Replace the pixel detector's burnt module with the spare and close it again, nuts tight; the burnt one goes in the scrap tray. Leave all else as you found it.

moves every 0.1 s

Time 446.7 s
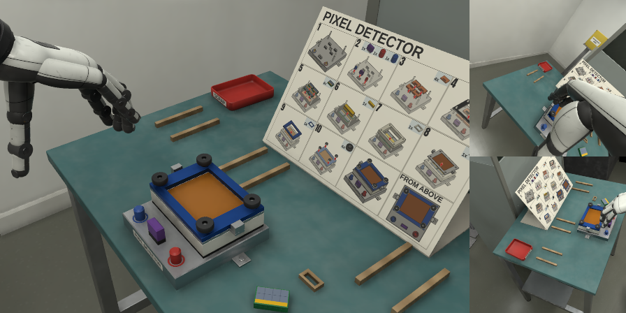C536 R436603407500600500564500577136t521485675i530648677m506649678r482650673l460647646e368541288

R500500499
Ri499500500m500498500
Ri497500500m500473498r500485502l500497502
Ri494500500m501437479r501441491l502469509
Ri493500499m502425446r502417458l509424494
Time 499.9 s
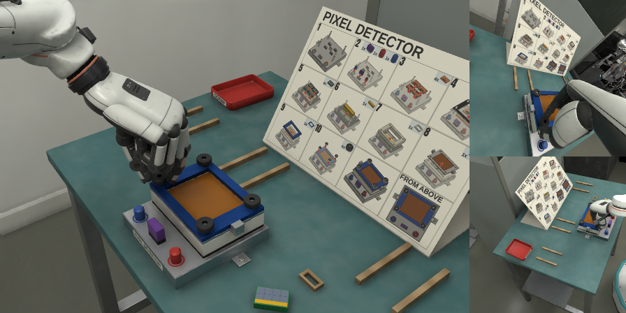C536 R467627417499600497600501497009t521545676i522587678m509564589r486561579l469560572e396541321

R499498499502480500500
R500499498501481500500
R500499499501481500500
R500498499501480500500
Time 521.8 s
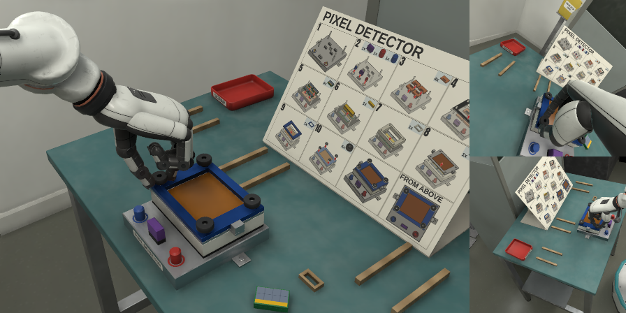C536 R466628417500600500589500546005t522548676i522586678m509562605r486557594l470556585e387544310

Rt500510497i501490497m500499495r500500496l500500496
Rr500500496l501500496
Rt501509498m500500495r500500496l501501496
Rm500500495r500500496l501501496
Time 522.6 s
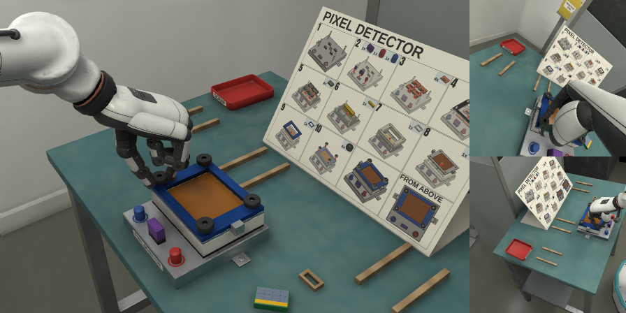C536 R466628416500600500589500546003t521549676i522585678m509562594r486559583l471557575e387544310

Rm500501496r500501497
Rr499502498l499501498
R500499500m500502498r499502498l499501499
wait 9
Rt501505499i501495499
Rt500501500i500499500
Rt500499500i500501500
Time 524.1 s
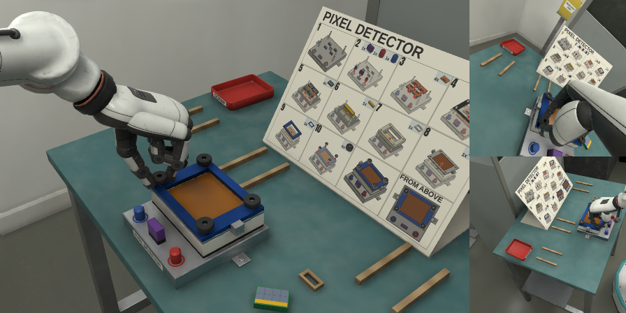C536 R466628417500600500589500546006t521547677i522586678m509564589r485561580l470559573e387544310

Rt500499500i500502500
Rt500498500i500502500
Rt500498500i499502500
hold
Rt501498500i500501500m500498506r500500504l501498503
Rm500497510r500499506l500497508
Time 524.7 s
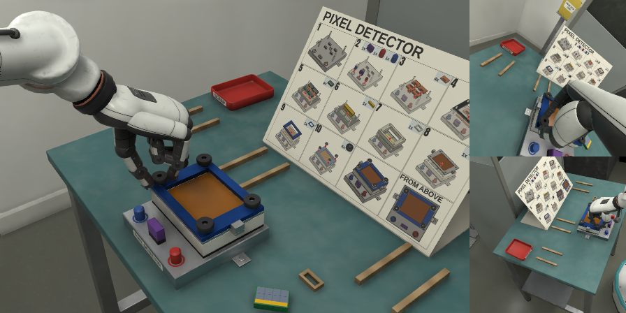C536 R467628417500600500589500546009t521545677i522589678m509562593r485561582l470557575e387544310

Rm500499510r501495507l500497507
Rt500499500r500497507l500499503
Rm500501505r500501505l500500502
Rr500500503l500500503
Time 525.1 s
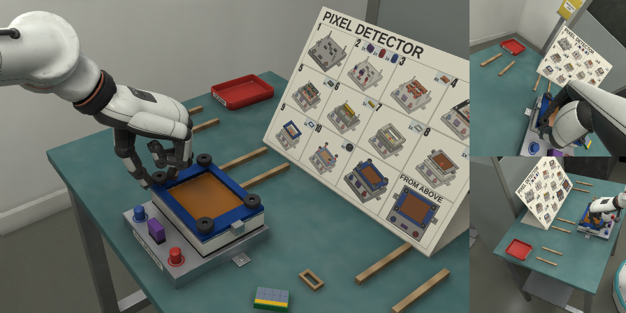C536 R466628417500600500589500546010t521544677i522589678m509562603r486559590l470555581e387544310

Rm500500503r500500503
Rm500500502l500500503
Rr500500502
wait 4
R500500500500505500500
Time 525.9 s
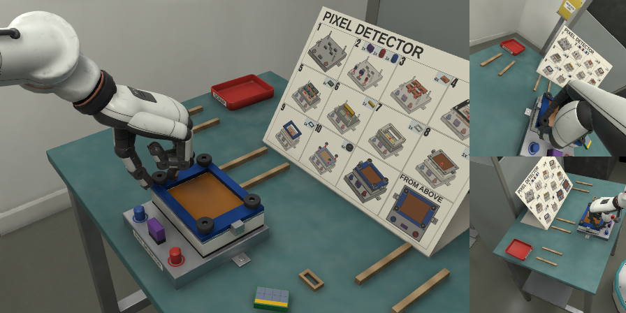C536 R466628417500600500589500546011t521544677i522589678m509562605r486558593l470555584e387544310

R500500500500513500500
R500500500500518500500
R500500500500520500500
R500500500499520500500
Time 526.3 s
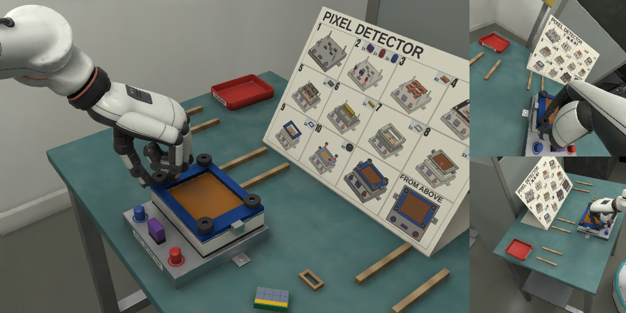C536 R467627417500600500597500523011t521543677i522589678m509562605r486558593l470555584e391542312

R501500499499520500500
R501500500499520500500
R500500500499519500500
R500500500499519500500
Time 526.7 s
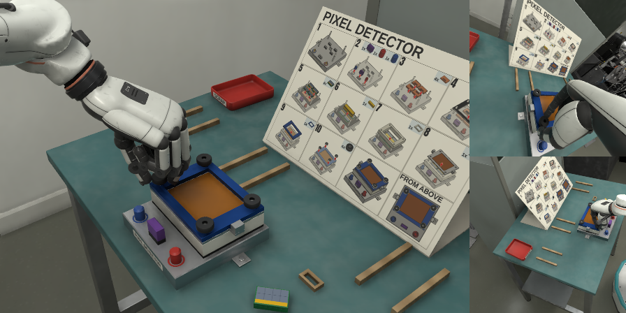C536 R467627416500600500600500493012t521542677i522589678m509562605r486558593l470555584e395541320

R501500500500520501500t501502500
R501501500500520501500
R501501500499520500500t501502499
R501500501499521500500
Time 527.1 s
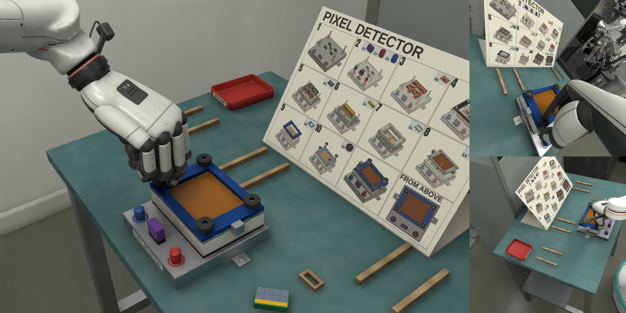C536 R467628416500600500593500463012t521542677i522589678m509562605r486558593l470555584e399540329

R500499500500497500500t501503499
hold
R500499497
hold
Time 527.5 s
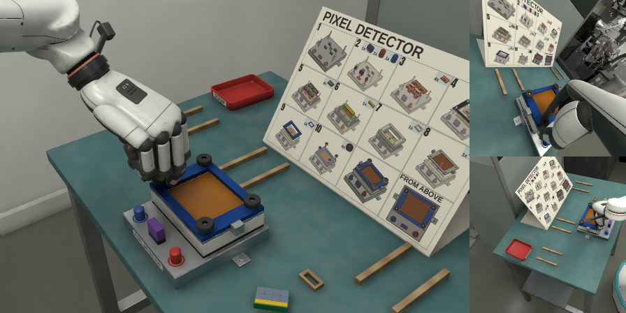C536 R467628416500600500594500466011t522543676i522589678m509562605r486558593l470555584e399540328

hold
R501499499500498500500t500501500i500502500
R501499499500497500500t500494500i500508500
R500500499500496500500t500490500i500510500
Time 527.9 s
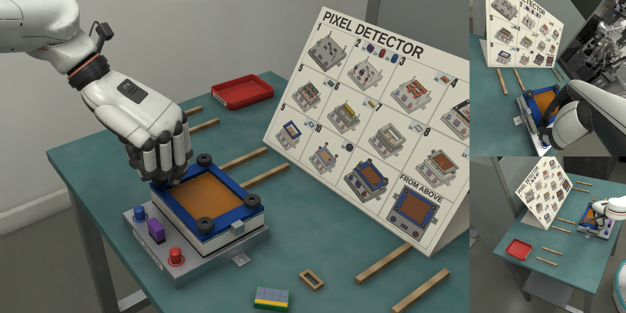C536 R467627416500600500595500469017t522539677i522594678m509562605r486558593l470555584e398540327

R500500499500496500500t499491500i499507500
R500500499501496500500t499496500
R500500499501496500500
R500500499500496500500
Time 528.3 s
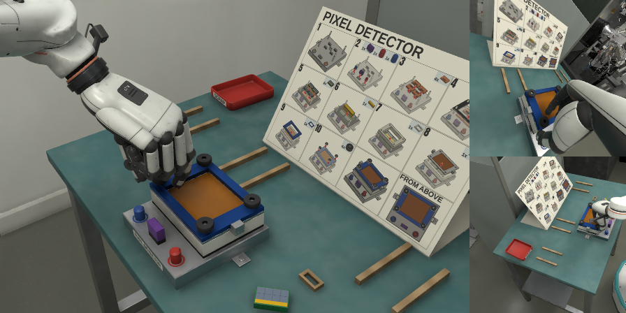C536 R467628416500600501597500475026t521533677i521599678m509562605r486558593l470555584e398540325

R500499500500496500500
R500499499500497500500
R500499499500498500500
hold
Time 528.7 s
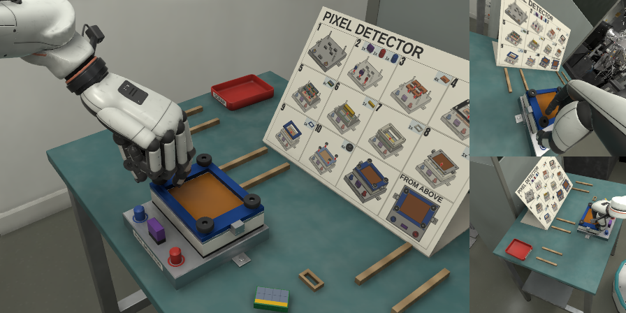C536 R467628416500600500598500479026t521533677i521599678m509562605r486558593l470555584e397540324

hold
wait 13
R500499500500504500500
R500499500500513500500
R501500500500519500500
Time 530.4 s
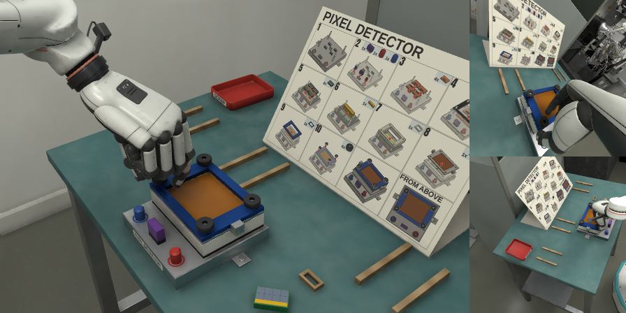C536 R467627416500600501594500466026t521533677i521599678m509562605r486558593l470555584e398540326

R500500500500521500500
R500500500499521500500
R500500500499521500500
R500501500500521501500
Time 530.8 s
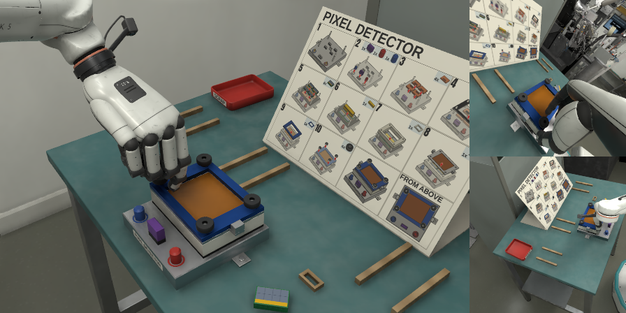C536 R467627416501600501579500438026t521533677i521599678m509562605r486558593l470555584e402540336

R501500500500522501500
R501500500499522500500
R500500500499523500500
R500500499500523501500
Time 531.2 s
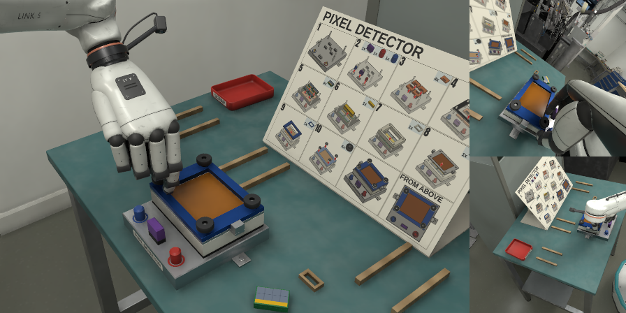C536 R467627416501600500553500415026t521533677i521599678m509562605r486558593l470555584e406541347

R501500499500524501500
R501500499500525500500
R501500499500526500500
R500500499500526501500
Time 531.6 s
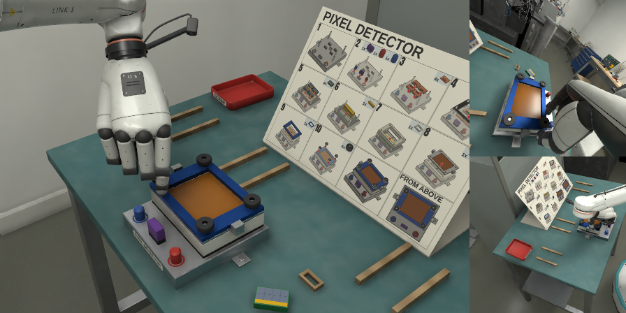C536 R467627416502600500522500402026t521533677i521599678m509562605r486558593l470555584e411544355

R500500499500526501500
R500500499500526501500
R501500499500526501500
R501500499500526500500
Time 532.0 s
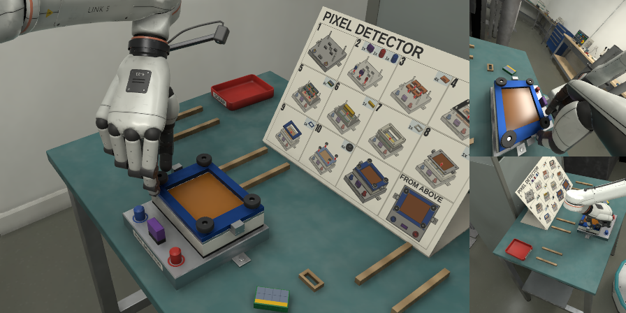C536 R467628416501600500477500403026t521533677i521599678m509562605r486558593l470555584e417546362

R500500499500526500500
R500499499500526501500
R500499499501526501500
R500500499501526500500
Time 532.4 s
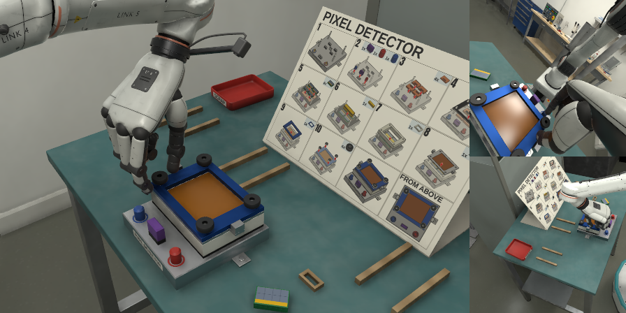C536 R467628416501600499440500420026t521533677i521599678m509562605r486558593l470555584e422549364

R500500498500526500500
R500499498501524500500
R500499498501522500500
R500499498501521500500
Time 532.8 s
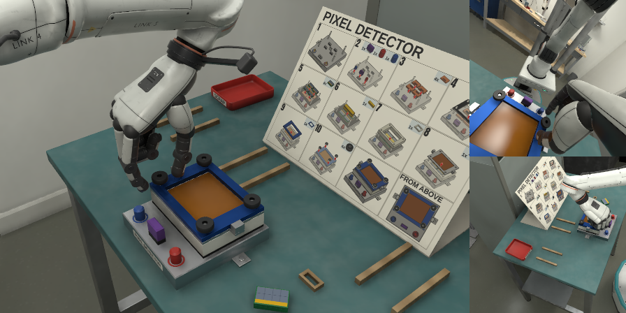C536 R467628416501600498415500447026t521533677i521599678m509562605r486558594l469555584e425549362

R500499499501514501500
Rl501500500
R499499499
hold
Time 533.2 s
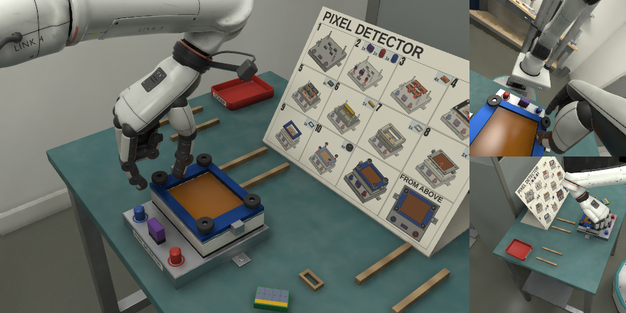C536 R467628416500600499411499455026t521533677i521599678m509562605r486557594l470555585e426549361

hold
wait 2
Rt500505500i500494500
hold
Rt500505500i500493500
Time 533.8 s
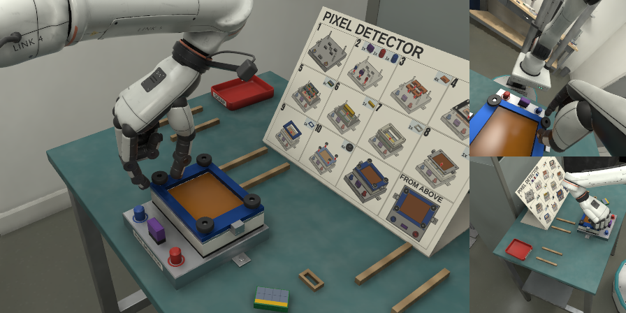C536 R467628416500600499411499455019t521538677i521594678m509562605r486557594l470555585e426549361

Rt501504500i501493500
Rt501504500i501493500
Rt500504500i501493500
Rt500504500i500498500
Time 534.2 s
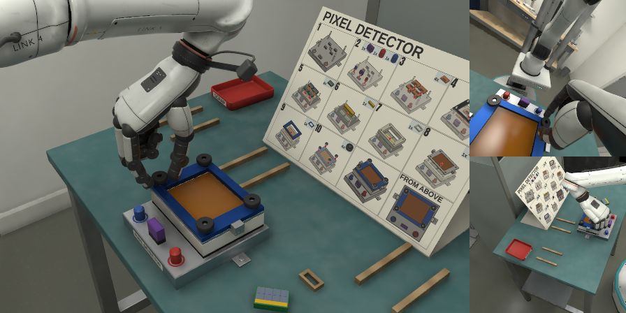C536 R467628416500600499411499455011t522542677i522587679m509562605r486557594l470555585e426549361

Rt500504500i500499499
Rt500502499i501494498
Rt500505499i501490498m500500498r500500498l500500498
Rt501508498i502487497m500499495r500500496l501500496
Rt501509498i502487497r500500496l501501496
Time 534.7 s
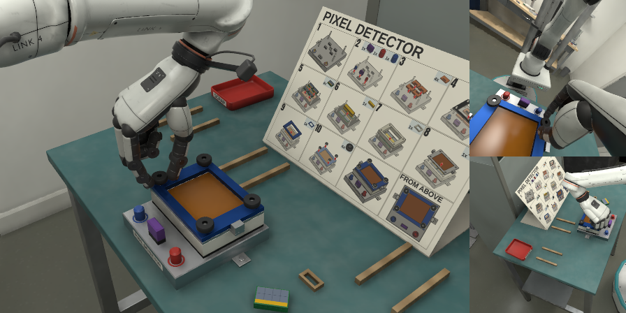C536 R466628416500600499411499455009t522543677i522586679m509562602r486557591l470555582e426549361

R500499499m500500495r500500496l501501496
Rm500500496r500500496l501501496
Rm500500496r500501496
Rm500500496r500501496l500501497
